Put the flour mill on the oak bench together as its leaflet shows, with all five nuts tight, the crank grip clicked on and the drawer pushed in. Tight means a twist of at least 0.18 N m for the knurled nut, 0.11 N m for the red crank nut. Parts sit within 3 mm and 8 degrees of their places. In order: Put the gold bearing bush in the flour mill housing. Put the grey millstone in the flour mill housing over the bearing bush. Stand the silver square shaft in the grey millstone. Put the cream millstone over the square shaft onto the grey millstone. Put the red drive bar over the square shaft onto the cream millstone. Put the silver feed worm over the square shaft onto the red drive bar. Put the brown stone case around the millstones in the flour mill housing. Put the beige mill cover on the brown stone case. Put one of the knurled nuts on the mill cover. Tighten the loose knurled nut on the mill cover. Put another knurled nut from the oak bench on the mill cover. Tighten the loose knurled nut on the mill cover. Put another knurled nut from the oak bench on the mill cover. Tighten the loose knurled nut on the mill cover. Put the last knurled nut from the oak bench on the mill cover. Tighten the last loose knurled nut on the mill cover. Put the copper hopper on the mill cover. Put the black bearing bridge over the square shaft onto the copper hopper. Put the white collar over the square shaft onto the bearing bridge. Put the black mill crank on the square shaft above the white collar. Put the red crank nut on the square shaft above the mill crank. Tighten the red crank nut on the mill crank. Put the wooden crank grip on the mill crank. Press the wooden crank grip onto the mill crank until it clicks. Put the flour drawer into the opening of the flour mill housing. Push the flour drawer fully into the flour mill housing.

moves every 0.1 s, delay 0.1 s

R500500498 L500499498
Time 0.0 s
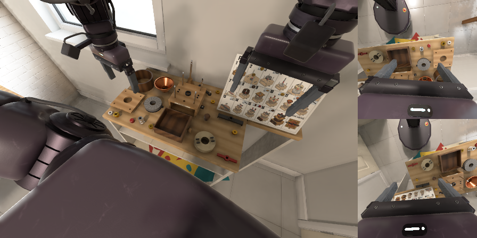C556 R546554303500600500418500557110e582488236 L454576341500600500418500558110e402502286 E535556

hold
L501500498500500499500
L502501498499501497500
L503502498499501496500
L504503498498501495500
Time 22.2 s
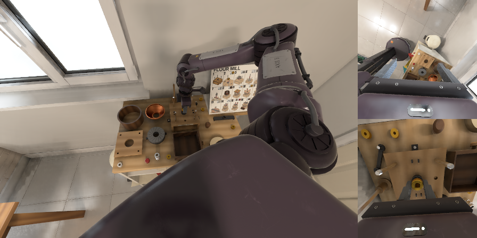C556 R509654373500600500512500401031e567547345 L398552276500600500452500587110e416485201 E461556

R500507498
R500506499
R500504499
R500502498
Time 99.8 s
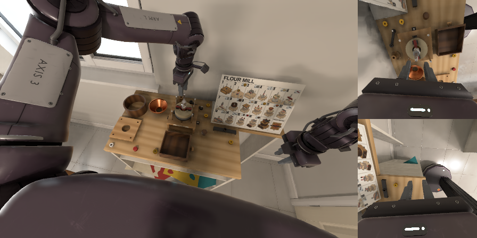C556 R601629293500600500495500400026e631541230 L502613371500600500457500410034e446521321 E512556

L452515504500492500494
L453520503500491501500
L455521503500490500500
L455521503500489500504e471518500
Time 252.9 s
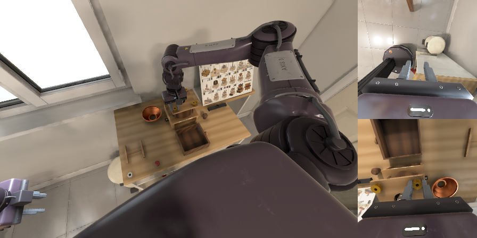C556 R496639362500600500403500475024e563545343 L389629254500600500461500592035e382543183 E467556

R503499499500484500500
R502499499500459500500
R501500499500449500500
R501500499500448500500e495494501
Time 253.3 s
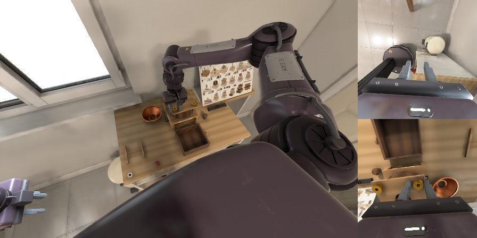C556 R496639362500600500409500458035e563545343 L389629254500600501461499592035e382543183 E467556

R500500499500448500500
R500499499500448501500e495490500
R501499499500448500500
R501499499501448500500
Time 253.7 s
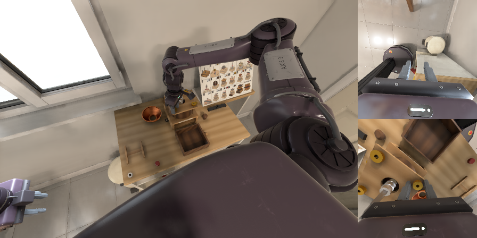C556 R496640362500600500468500405035e562542343 L389630254500600500461500592035e382543183 E467556

R501499499500448501500
R501499499500448500500e494491500
R502500500501449500500
R501500500500449501500
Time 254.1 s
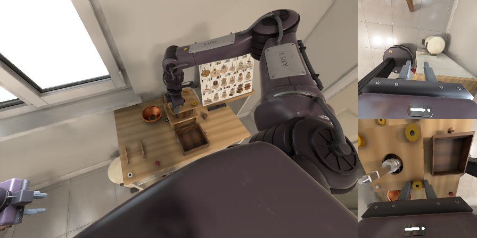C556 R496639362500600500555500416035e561537342 L389629255500600501461499592035e382543183 E467556

R501499499500448500500e496500501
R501499499500448500500
R501500499500448501500
R501499500501448501500e497500500
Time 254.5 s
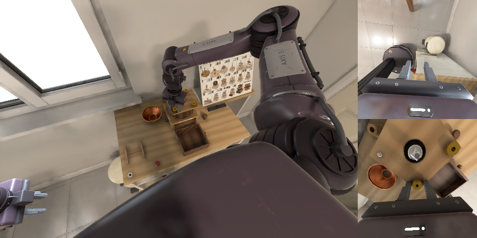C556 R497640362500600499596500471035e560537343 L389630255500600501461499592035e382543183 E467556

R501499499501448500500
R502500499500448500500e498503501
R501499499500448500500
R501500499500448501500e497503501
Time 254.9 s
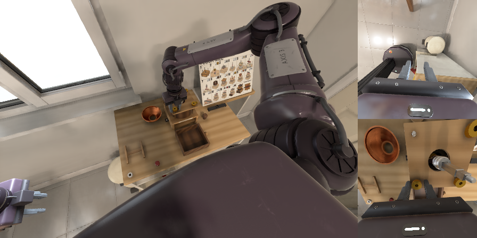C556 R496640362500600500587500549035e560536343 L389629255500600501461499592035e382543183 E467556

R500499499500448501500
R502500499500449500500e499500500
R501499499500448500500e499501500
R501499499500448500500
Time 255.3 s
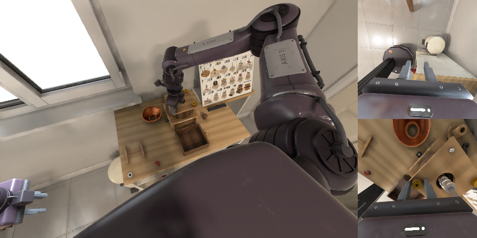C556 R496640362500600500525500597035e560536342 L389630255500600501461499592035e382543183 E467556

R501499500500448501500e497501501
R501499500500451501476
R502500499500467500500
R501500499500484500500
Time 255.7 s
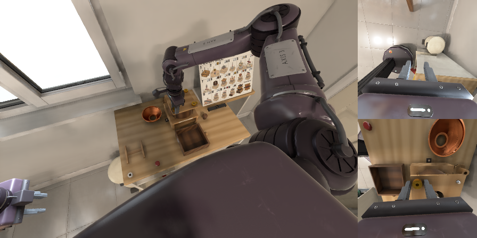C556 R496640362500600500444500583035e560536342 L389630255500600501461499592035e382543183 E467556

R500499499500494500500
hold
hold
R501499499500500500500
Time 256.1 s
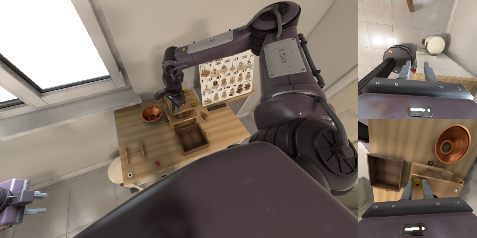C556 R496640362500600500437500577025e559535342 L389630254500600501461499592035e382543183 E467556

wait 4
R501499498
hold
hold
R501499498500522500500
R501499498500545500500
R501499498500552500500
R501499498500552500500
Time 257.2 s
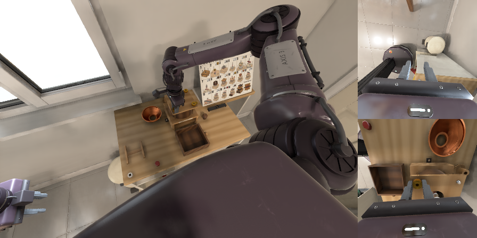C556 R497640362500600500466500594025e561537342 L389630254500600501461499592035e382543183 E467556

R501499499500552500500
R501499499500552500500
R501499500500552500500e497507501
R501499500499552500500
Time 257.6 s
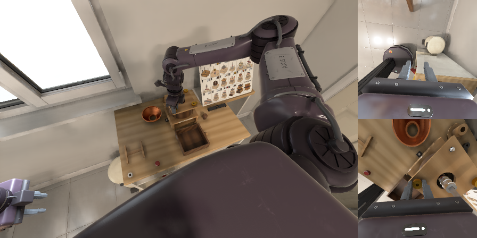C556 R497640362500600500544500590025e563542343 L389630254500600501461499592035e382543183 E467556

R501499500500552500500
R501499501500552500500
R502499501500552500500e499503500
R502499501500552500500e497496500
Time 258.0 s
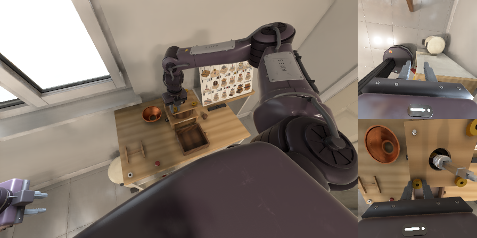C556 R496640362500600500598500521025e563545343 L389630255500600501461499592035e382544183 E467556

R502499501500553500500
R503499501500552500500
R503499501500552500500e497497501
R503499501500552499500 Le499496505
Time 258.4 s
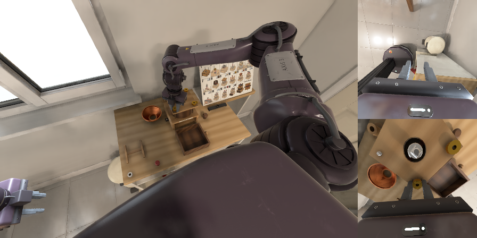C556 R496639362499600500588500453025e564545343 L389628255500600501461499592035e383543183 E467556

R504499501500552499500e498501501
R504499500500552499500e497496500 Le499503502
R504499500499552499500e498496501
R504499500499552499500e499503501
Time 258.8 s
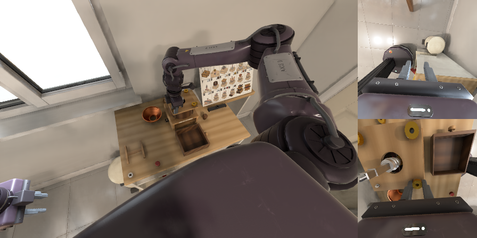C556 R496640362499600500518500402025e564545343 L389630254500600501461499592035e383543183 E467556

R505499499499552499500e498498501
R505499499499553499500e497498500 Le499500504
R504499499499552499500e499502501
R504499498499552499500e497499501 Le499501503
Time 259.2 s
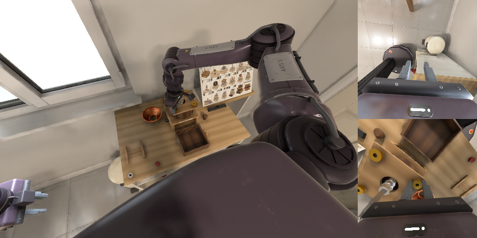C556 R496640362499600500449500414025e564545343 L389630254500600500461499592035e383543183 E467556

R504499498499552500500e497497500
R504499498499549500515e498503500 Le499499505
R504499497499534500510
hold
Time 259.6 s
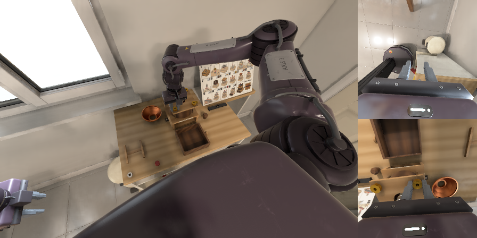C556 R496639362500600501403500475025e564544343 L389629254500600500461500592035e383543183 E467556

R503499497499483500500
R501499499500458500500
R500499500500449500500e494492501
R500499500500447500500
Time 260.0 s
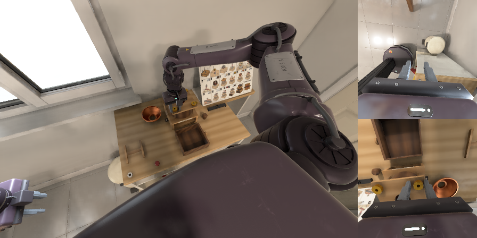C556 R496640362500600500410500457035e563545343 L389629254500600501461499592035e382543183 E467556

R500500499500447500500
R501500499500447500500e496491500
R502499499500447501500
R502499499500448501500
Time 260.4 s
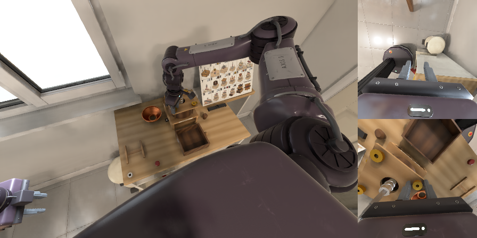C556 R496639362500600500480500402035e562540342 L389629254500600500461499592035e382543183 E467556

R501499499501448500500e494490500
R501499499501447500500
R500499499500447500500
R501500499500447500500e496499501
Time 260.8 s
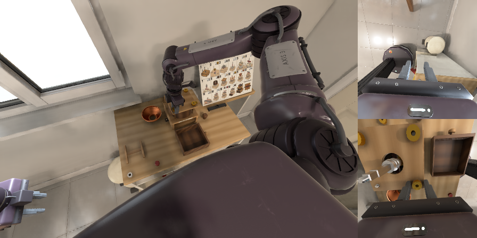C556 R496639362500600500557500418035e560536342 L389629255500600501461499592035e382543183 E467556

R501500500500447501500
R502500499500448501500e498499500
R501499499501448501500e499500500
R501499499501447500500
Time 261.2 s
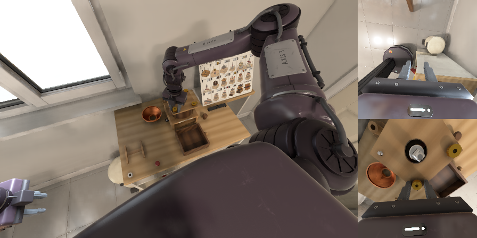C556 R496640362500600499599500485035e560536342 L389629254500600501461499592035e382543183 E467556

R501499500500447500500e498502501
R501499500500447500500
R501500499500448500500e497502501
R501500499500447501500
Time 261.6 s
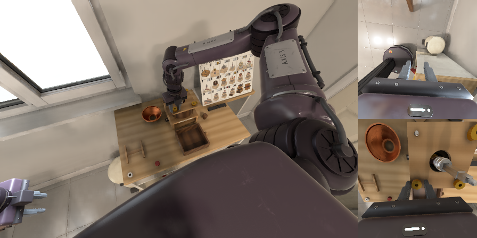C556 R497640362500600500584500554035e560536342 L389629255500600501461499592035e382543183 E467556

R502500499500447501500
R501499499501447500500e498503501
R500499499501448500500
R501500499500448500500e497503501
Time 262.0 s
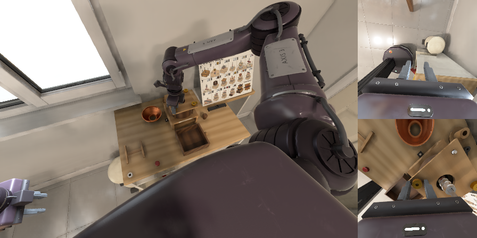C556 R496640362500600500508500600035e560536343 L389629255500600501461499592035e382543183 E467556

R501499500500447501500
R502499500500447501500
R501499499500447500500
R501499499500450500476
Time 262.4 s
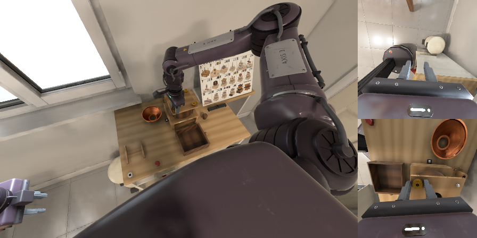C556 R497640362500600500433500574035e559535342 L389630255500600501461499592035e382543183 E467556

R501499499500466500500
R501499499500484500500
R501500499500494500500
hold
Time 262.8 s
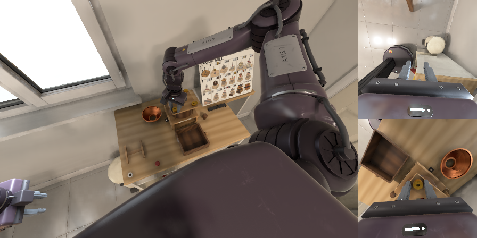C556 R497640362500600500408500540034e559533342 L389630255500600501461499592035e382543183 E467556

hold
hold
hold
R502500499500523500500
R502500499500546500500
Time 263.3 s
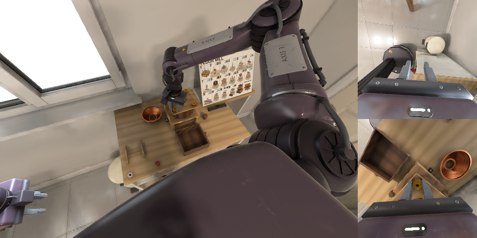C556 R496640362500600500410500543025e559533342 L389630254500600501461499592035e382543183 E467556

R502500499500552500500e502507501
R503500499499552500500
R503500499499553500500
R503500499499553499500
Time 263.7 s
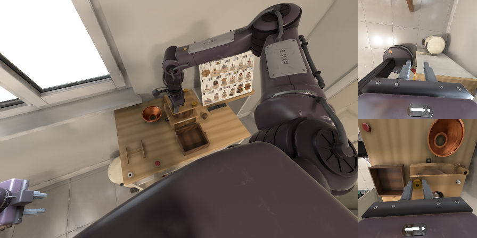C556 R496639362499600500468500595025e561536342 L389629254500600501461499592035e383543183 E467556

R503500499499553499500
R503500499499553500500
R503500499499553500500e499507501
R503500499499553499500
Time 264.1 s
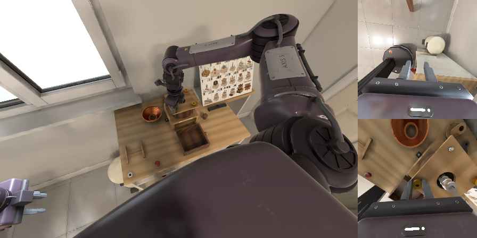C556 R496640362499600500547500588025e563541343 L389629254500600501461499592035e383543183 E467556

R503500499499552499500
R503500499499552500500
R503500499500553500500
R503500499500553500500e498503500
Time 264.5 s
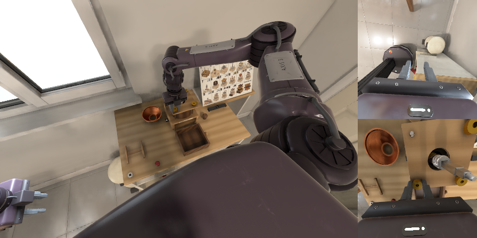C556 R496640362500600500596500526025e564545343 L389630254500600501461499592035e383543183 E467556

R503500499499553500500e496497501
R503500499499553500500 Le499497505
R503500499499553500500e496502500
R503500499500552499500e495496501
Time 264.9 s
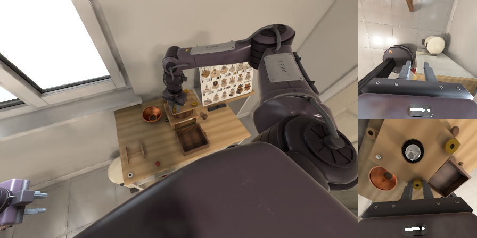C556 R496639362499600500585500447025e564545343 L389629254500600500461500592035e382542183 E467556

R503500499500552499500
R503500499499553499500e497502501
R503500499499553500500e497498500
R503500499499553500500
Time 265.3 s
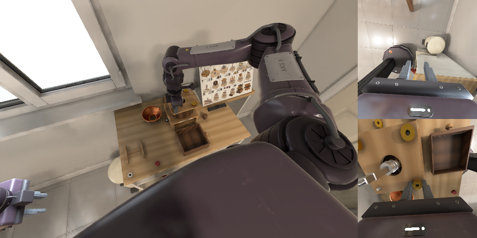C556 R496639362499600500520500402025e564545343 L389629254500600501461499592035e382543183 E467556

R503500499499553499500e496502501
R503500499499553499500e496496501
R502500499499553500500
R501500500500549500500
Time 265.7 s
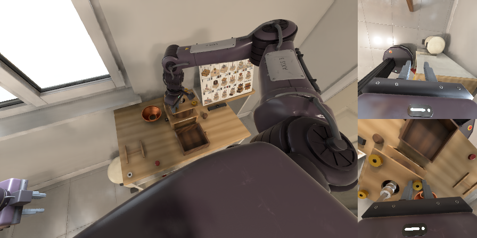C556 R497639362500600500443500418024e563543343 L389628254500600501461499592035e382543183 E467556

R501500501500531500500
R501500501500512500500
hold
hold
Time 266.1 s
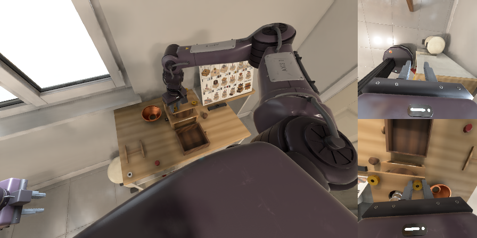C556 R496639362500600500417500444025e564545343 L389628255500600501461499592035e382543183 E467556

R502500501500501500514
R502500501500501500511
hold
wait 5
R501498500
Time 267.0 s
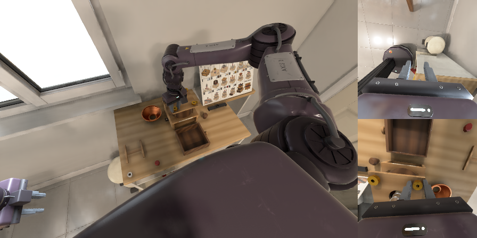C556 R497639362500600499417500444035e564545343 L389628255500600501461499592035e382543183 E467556

R501492499e498493500
R501485498e499484499
R501476498e499478498
R505469499500498500500e504476496
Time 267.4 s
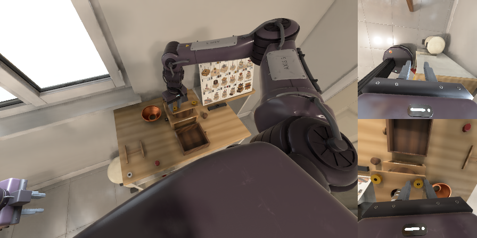C556 R497635362500600500417500445036e564542342 L389628254500600501461499592035e382543183 E467556

R520471501500492500500e516478492
R536479502500486500500e529485488
R543493504500483500500e532498488
R543506507500482500500e529506489
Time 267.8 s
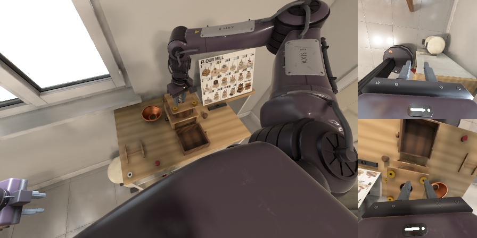C556 R505624363500600500424500435036e572533339 L389628255500600501461499592035e383543183 E467556

R537511516500481500500e520506492
R529510524500481500500e509508497
R522509529500482500500e501506501
R517508530500482500500
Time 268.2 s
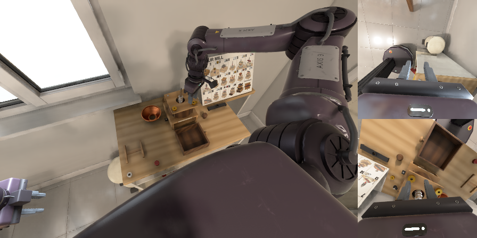C556 R522628372499600499448499414036e582537335 L388628255500600501461499592035e382543183 E467556

R513506532501482500500
R511506533501482500500
R510507534501482500500
R509509534501481500500
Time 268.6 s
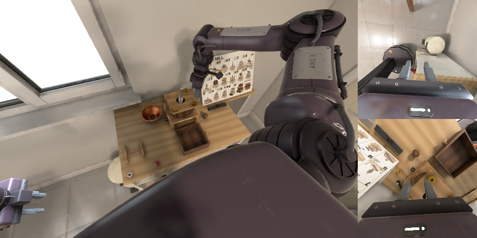C556 R527631385499600499471499404036e578537337 L388628255500600500461499592035e382543183 E467556

R508515533501481500500
R507521531501482500500e471518512
R507529526501482500500e473526510
R506536521501483500500e472532509 Le500499504
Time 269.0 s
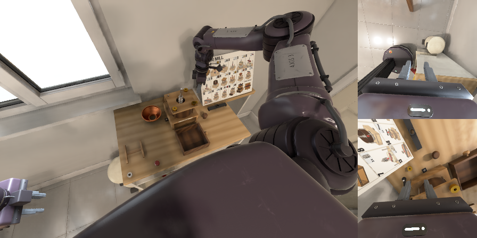C556 R531639401500600499503499400036e565543342 L388628255500600501461499592035e382543183 E467556

R504538513501485500500e476531505
R502538505501488500500
R501534501501492500500
R501527499
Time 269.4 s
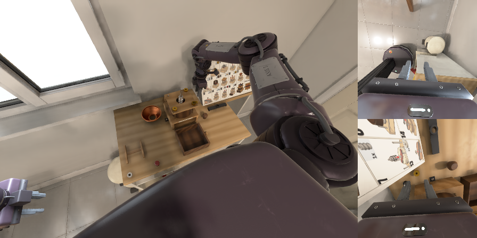C556 R532655407500600499522499403036e558553343 L389628254500600500461499592035e382543182 E467556

R501519499
R500512498
R500505498500500500500
hold
